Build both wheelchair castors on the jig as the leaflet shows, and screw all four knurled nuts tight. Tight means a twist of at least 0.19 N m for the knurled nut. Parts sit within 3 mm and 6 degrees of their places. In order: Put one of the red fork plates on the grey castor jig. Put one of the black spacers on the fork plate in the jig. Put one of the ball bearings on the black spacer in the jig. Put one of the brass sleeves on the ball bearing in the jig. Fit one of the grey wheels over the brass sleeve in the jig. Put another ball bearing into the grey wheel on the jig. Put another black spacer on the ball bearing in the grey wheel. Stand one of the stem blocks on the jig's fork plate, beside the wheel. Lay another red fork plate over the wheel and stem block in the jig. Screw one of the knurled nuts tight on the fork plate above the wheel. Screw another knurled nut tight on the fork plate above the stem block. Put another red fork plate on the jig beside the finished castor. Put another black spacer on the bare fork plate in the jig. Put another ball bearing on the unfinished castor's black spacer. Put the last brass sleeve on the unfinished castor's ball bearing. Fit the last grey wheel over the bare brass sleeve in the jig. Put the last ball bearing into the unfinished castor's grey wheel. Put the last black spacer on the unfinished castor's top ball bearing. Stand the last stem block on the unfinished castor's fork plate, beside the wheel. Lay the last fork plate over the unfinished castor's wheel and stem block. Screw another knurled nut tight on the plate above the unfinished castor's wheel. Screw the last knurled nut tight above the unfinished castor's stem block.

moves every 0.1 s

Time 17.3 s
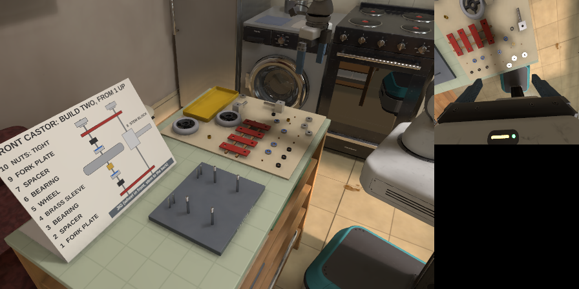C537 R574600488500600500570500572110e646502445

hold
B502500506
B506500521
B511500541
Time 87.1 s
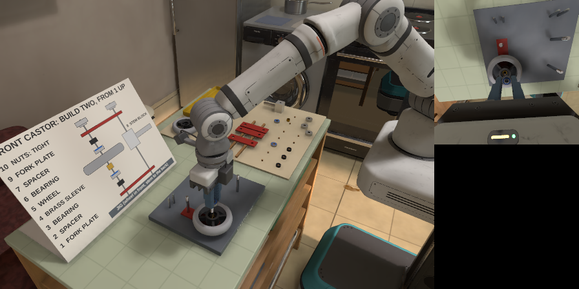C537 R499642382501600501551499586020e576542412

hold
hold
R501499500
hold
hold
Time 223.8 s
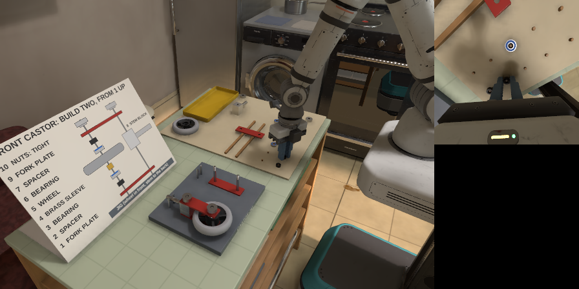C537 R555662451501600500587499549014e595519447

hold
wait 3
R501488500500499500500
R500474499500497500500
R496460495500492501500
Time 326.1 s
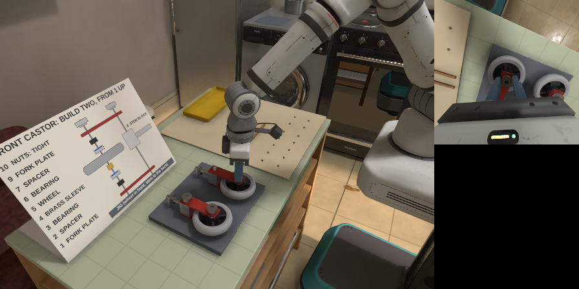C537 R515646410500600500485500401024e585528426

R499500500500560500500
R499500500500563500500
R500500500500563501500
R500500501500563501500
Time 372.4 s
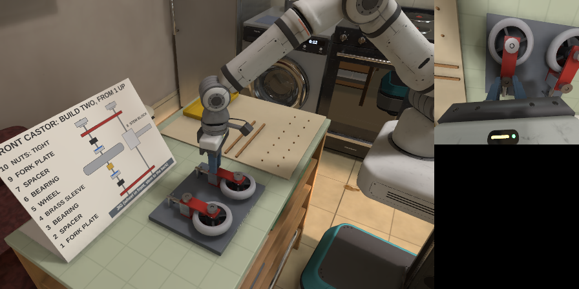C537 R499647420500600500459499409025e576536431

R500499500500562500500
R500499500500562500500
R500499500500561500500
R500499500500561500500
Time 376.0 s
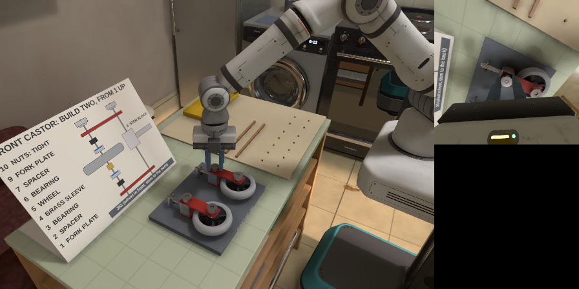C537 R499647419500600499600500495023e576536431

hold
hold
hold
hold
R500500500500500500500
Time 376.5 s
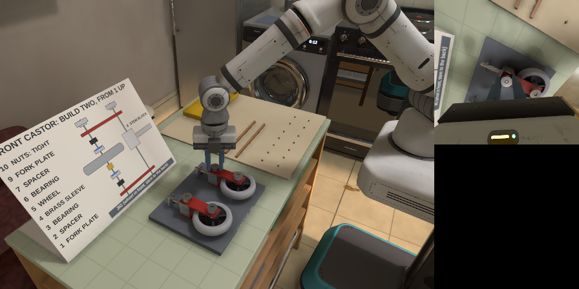C537 R499647419500600500600500501023e576536431

R500499500500507500500
R500499500500515500500
R500500500500520500500
R500500500500520500500
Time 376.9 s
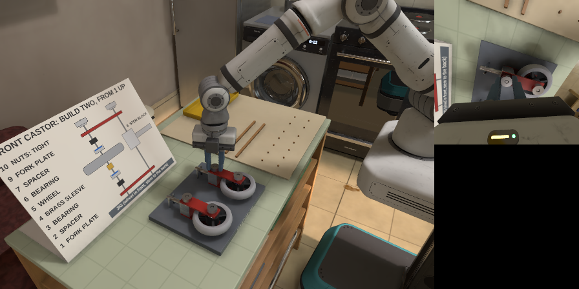C537 R499647419500600499598499482023e576536431

R500500500500514500500
hold
hold
R500500500500502500515
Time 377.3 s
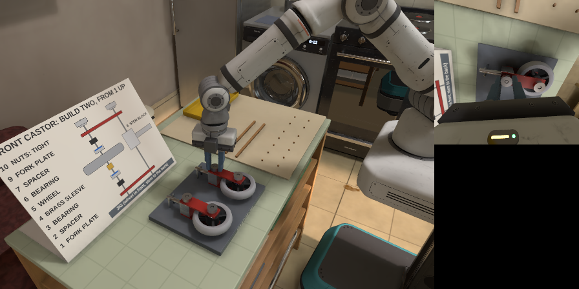C537 R499647419500600499597499475023e576536431

hold
hold
hold
hold
hold
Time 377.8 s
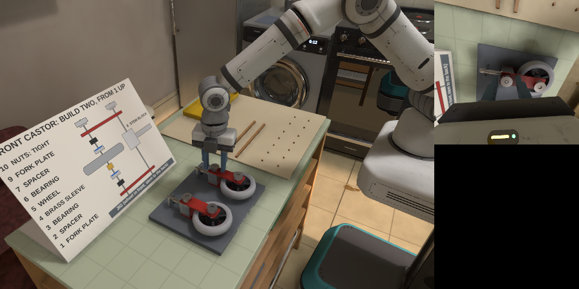C537 R499647419500600499596499474038e576537431

R500497500
R500483500
R501467499
R508455494
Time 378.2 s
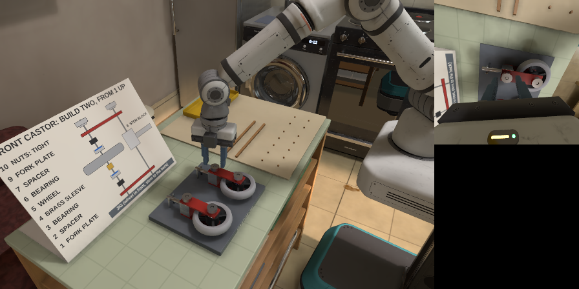C537 R499641419500600499596499474038e578534431

R517453489500500500540
R528458482501500500540
R535464479501500500540
R536470478500500500535
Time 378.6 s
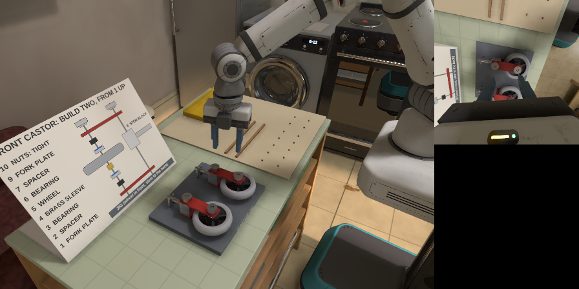C537 R509624413500600500596500474054e591522429

R532473481
R525480486
R517486490
R508493495
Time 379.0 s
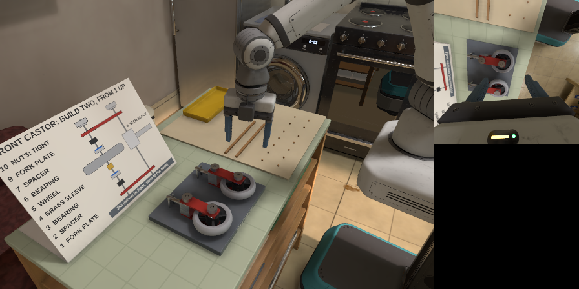C537 R520615407500600500596500473080e601516428

hold
R500500500
hold
hold
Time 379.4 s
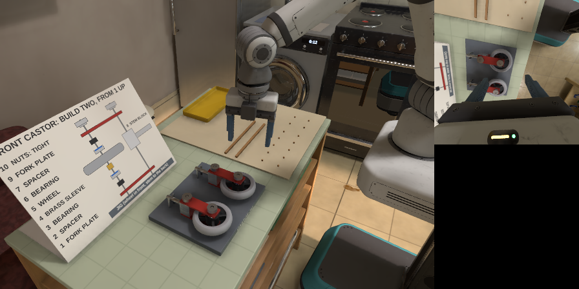C537 R521614406500600500596500473080e602515428

hold
hold
hold
hold
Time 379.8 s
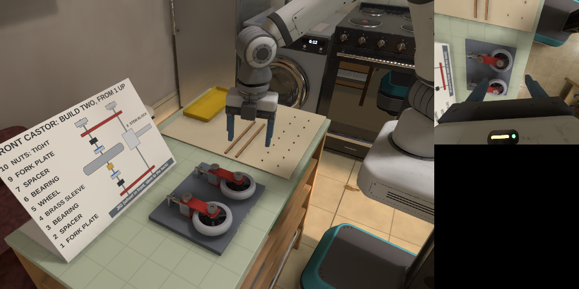C537 R521614406500600500596500473080e602515428

hold
hold
hold
hold
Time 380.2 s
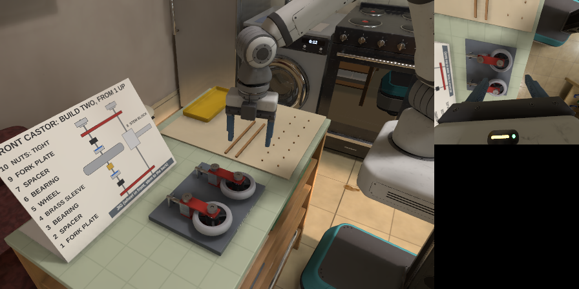C537 R521614406500600500596500473080e602515428

done
